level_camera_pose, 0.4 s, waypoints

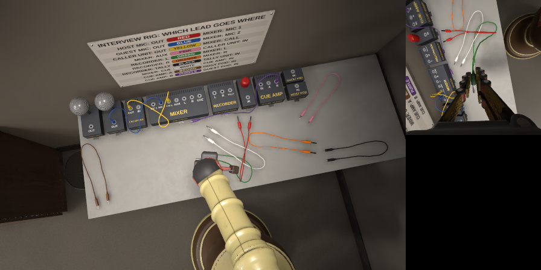R 21 1055 128, 5 97 24, -5 24 -97, 12. Base. Camera 1294, -1 98 21, 100 1 0
R505764282505597524495524403012 B500500500

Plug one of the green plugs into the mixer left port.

R501739282508589545517544412000
